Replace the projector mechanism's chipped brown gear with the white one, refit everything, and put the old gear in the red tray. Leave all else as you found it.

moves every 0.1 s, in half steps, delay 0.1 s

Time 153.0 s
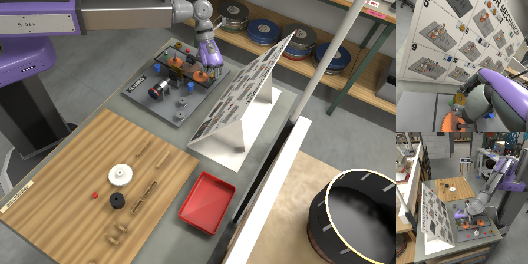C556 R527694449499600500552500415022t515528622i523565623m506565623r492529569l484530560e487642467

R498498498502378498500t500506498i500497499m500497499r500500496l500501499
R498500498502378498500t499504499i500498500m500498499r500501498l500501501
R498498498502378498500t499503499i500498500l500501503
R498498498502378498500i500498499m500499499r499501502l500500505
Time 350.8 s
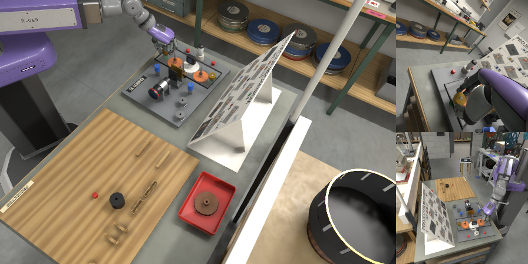C556 R480695481500600501600500497024t512527621i524566623m506567623r492530575l482531566e428643468

Rt501497500i500504500m501504500
Rt502494500i500507500m500507500r500500501l500500502
Rt502492500r500500502l500501502
Rt501496501i500504500r499501502l500501502
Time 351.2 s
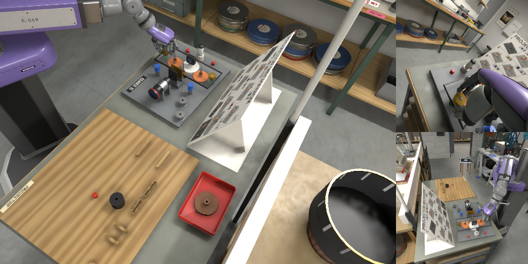C556 R480695481500600500600500496032t514524621i524570623m507572623r492531575l482531567e428643469

Ri500502500l500501502
R498486496l500501502
R498466496r500500501
R501436490500498500500
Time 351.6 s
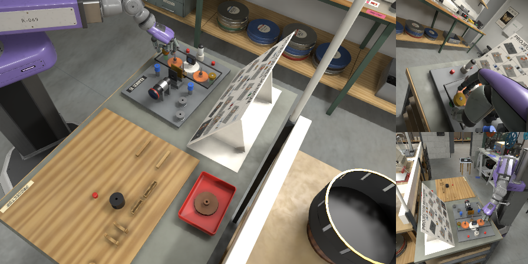C556 R480694481500600500600500496040t515520622i524574623m506575623r491531578l482532569e428642469

R508412477500496500500l500500501
R517402457500494500500
R521410438500494500500l500500501
R526430420500494500500
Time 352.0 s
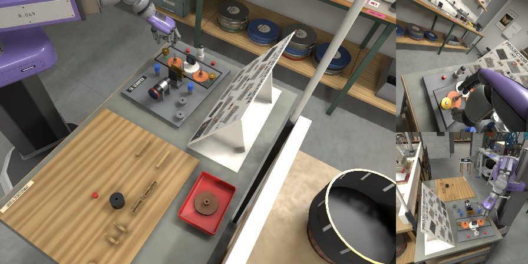C556 R482679477500600500600500498040t514520622i524574623m506575623r491531579l482532570e429630465

R533450403500494500500
R536468393500494500500
R535484389500494500500
R533500389498494500500
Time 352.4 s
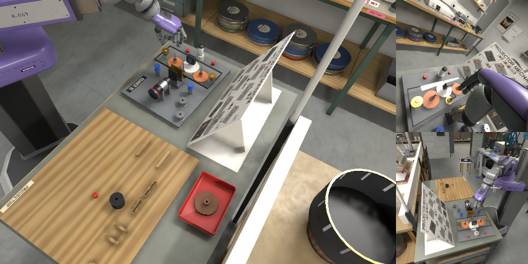C556 R487668459500600500600500502040t514520622i524574623m506575623r491531579l482532570e435621450

R536510391498494500500
R534522397500494500500i500501500
R533536403500494498500
R528552418
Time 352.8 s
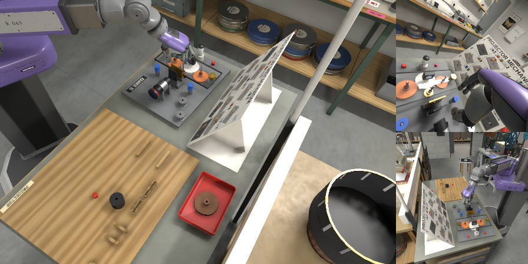C556 R494670438499600500600501507040t514520622i524575623m506575623r491531579l482532570e442622432

R521568434498496500500
R514576451
R507580465500496500500
R502570480500498498500
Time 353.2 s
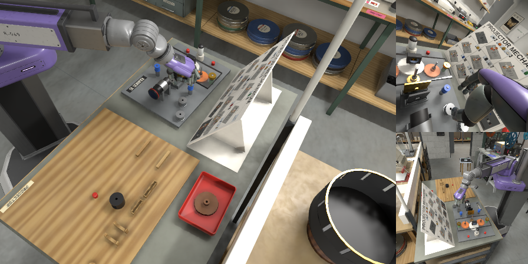C556 R499683425499600500599501510040t514520622i524575623m506575623r491531579l482532570e447633421

R499552492
R498530498
hold
R498504500
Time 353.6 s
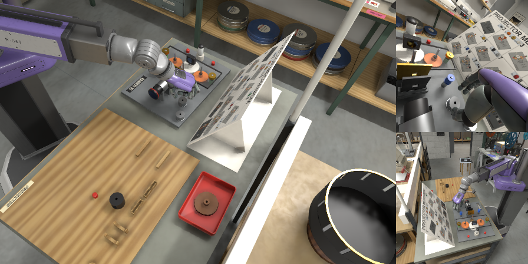C556 R500694422500600500599500511040t514520622i524575623m506575623r491531579l482532570e447642418

hold
hold
hold
R494510498
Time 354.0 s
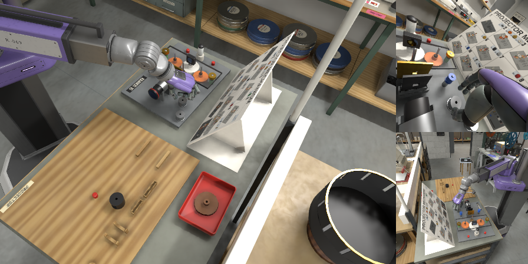C556 R500695422500600500599500511040t514520622i524575623m506575623r491531579l482532570e447643418

R492522497t501503500i500499500m500498500
R494528496t501506500i500496500m500495500
R498524498m500495500
R498516498t500505500i500496500m500495500
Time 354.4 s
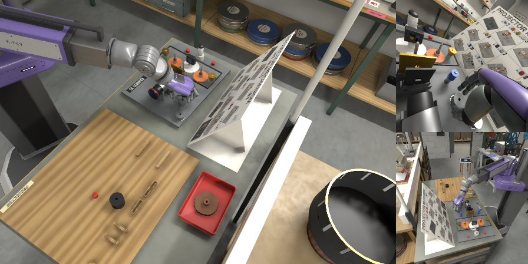C556 R499700422500600500599500511032t515525622i524572623m506571623r491531579l482532570e447647418

Rt500504500i500496500m500495500
Ri500496500
R498498500t500501499i500499500m500499499
Rt500507498i499499500m500496499r500500498l501500500
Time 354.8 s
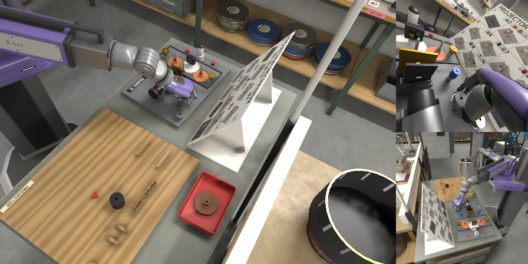C556 R499701422500600500599500511027t516527623i524568623m506569624r491531579l482532570e447647418

R498496500t501513496i499497499m500493498r500499496l501499496
R498482500t501516495i499494499m500491497l502499496
R498468500t501514496r500499496l502499496
R496460500t500514496i499494499m500490497r500499496l502500496
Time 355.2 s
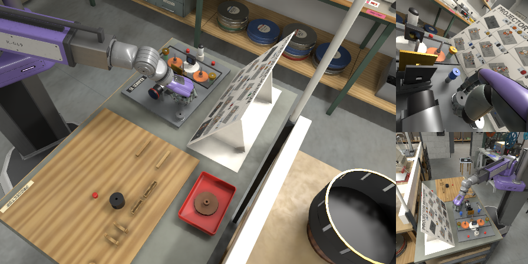C556 R499699422500600500599500511024t516529622i523568623m506569623r491531576l483531566e447647418

R496462498r500499496l501499496
R496474498t500512496i500496499m500491497r500499496l501499496
Rt500509497i500497499m500492497r500499496l500499496
R498496500r500499496
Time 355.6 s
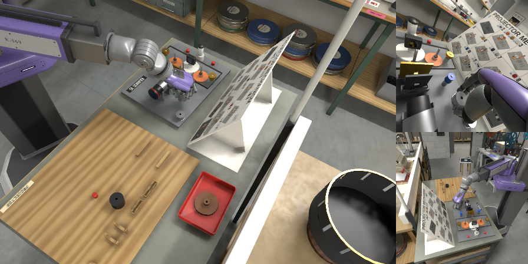C556 R498693422500600500599500511024t516529622i524567623m507568623r491529571l484530561e446641418

Rt500510497r500499496l500500498
Rm499493498r500499496l500501498
R498486502
R498468506r500500496
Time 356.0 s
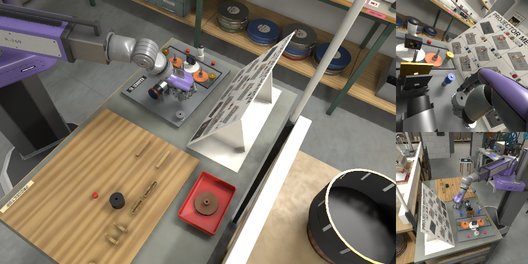C556 R498693422500600500599500511025t516528622i524567622m506568623r492528567l483531558e446641418

R496444522500498500500
R490428547500496500500
R482432576500496500500
R476450598500496500500
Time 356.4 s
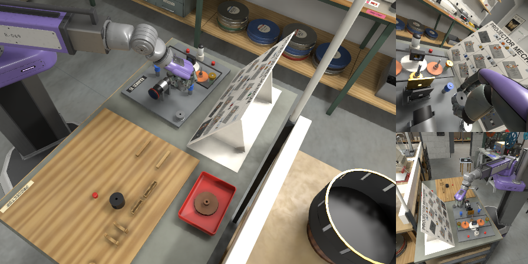C556 R498682428500600500599500512025t516528622i524567622m506568623r492528565l483531557e446634421

R474474608500496500500t500512497r500501498
R475490614502494500500t500513496i499496500m500491497
R477498614t500515495i499495499
R479498614502496500500m500490496r500500498
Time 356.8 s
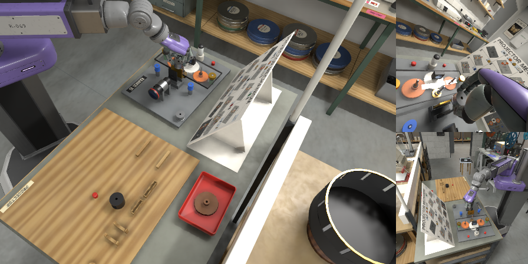C556 R493678449500600500599500515024t516529622i523567623m506568623r492529565l483531557e441628437

R480504608500496500500t500514496
R482516600500496500500
R484528575502496500500
R491532543
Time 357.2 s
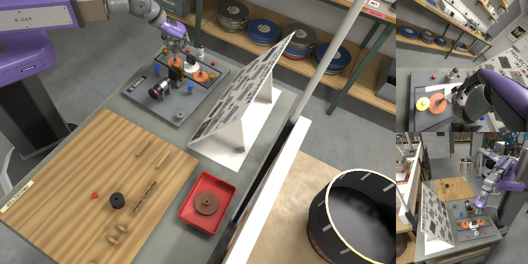C556 R490680470500600499598500517024t515528622i523567622m506568623r492529564l483531557e439630454

R495526514502498500500
R498514502
R498504498
R500500496
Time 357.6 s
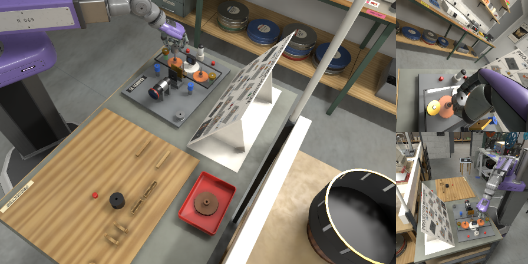C556 R489684474500600500598500519024t515528622i523567622m506568623r492529564l483531557e438634459

R500498496
hold
R498496500
hold
hold
R498498498
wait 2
R498500498
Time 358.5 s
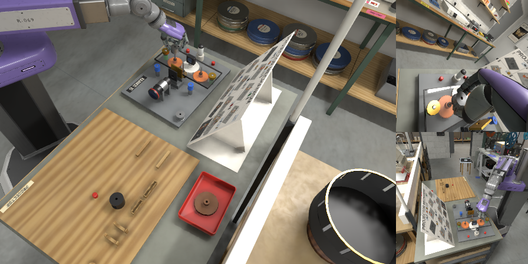C556 R489684473500600500598500519024t515528622i523567622m506568623r492529564l483531557e438634458

R498504500
R498506498
R498506498
R498504498
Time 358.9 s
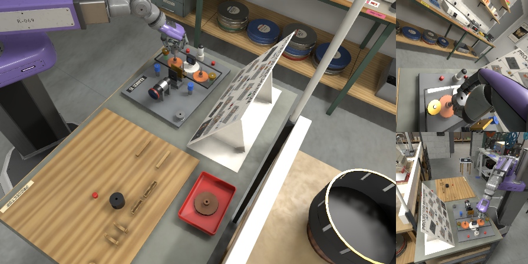C556 R489685473500600500598500519024t515528622i523567622m506568623r492529564l483531557e438635458

R498504498
R500506498
R500506498
hold
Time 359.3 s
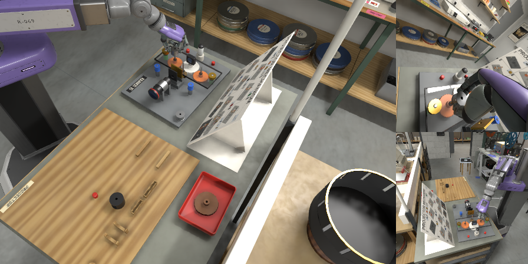C556 R489687473500600500598500519024t515528622i523567622m506568623r492529564l483531557e438636458

R498500498
hold
hold
hold
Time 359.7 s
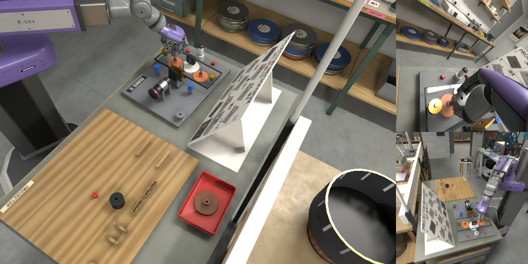C556 R489687473500600500598500519024t515529622i523567622m506568623r492529564l483531557e438636458

R500512500
R500524500
R498530500
R498526498
R498516498
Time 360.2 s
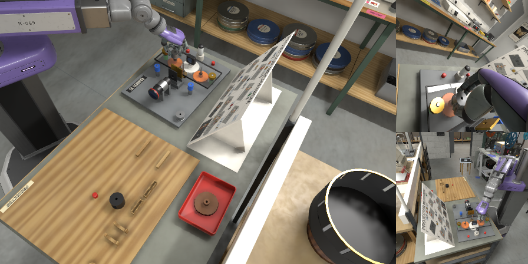C556 R489691473500600500598500519024t515528622i523567622m506568623r492529564l483531557e438640458

hold
hold
hold
R498500498t500507498i500498500m500495499r500500499
Rt500501500i500501500m500501500r500500501l500500501
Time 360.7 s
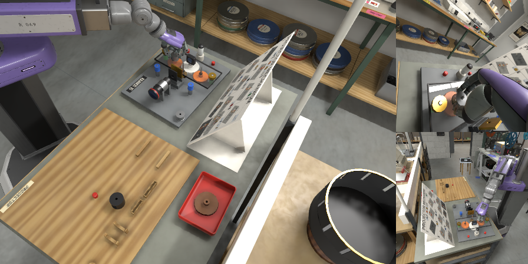C556 R489693473500600500598500519024t515528622i523567622m506568623r492529564l483531557e438642458

R498500498t500499500r499500500l500500499
Rr500500499l500500499
R498498498t500499500i500501500m500500499r500500499l501500500
R498492498t500499500m500501500l500500501
R498470494t500495500i500505500m500505500r500500501
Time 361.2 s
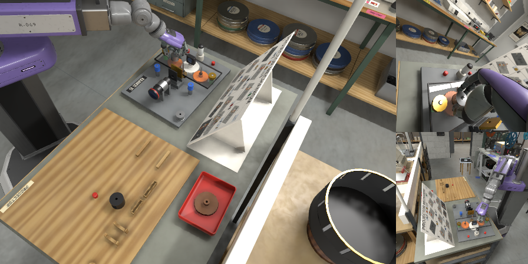C556 R489694473500600500598500519028t516527622i524569622m506570623r492529565l483531556e438642458

R499446488t500492500i500508501m500507500r500501505l500500506
R499428464i500508501m500505500r500501506l500500509
R503424438i500504500l500500506
R509438409r499501503l500501507
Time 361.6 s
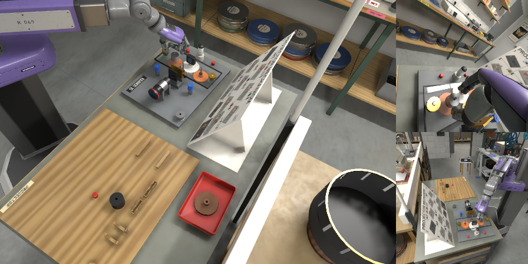C556 R489685471500600500598500519041t516520622i524576623m506576623r492529569l483531561e438635456

R514458393i500499500r499501503l500501506
R517478382i500499500r499501503l500501506
R519488380r500501503
R519494380t499500500r500501502
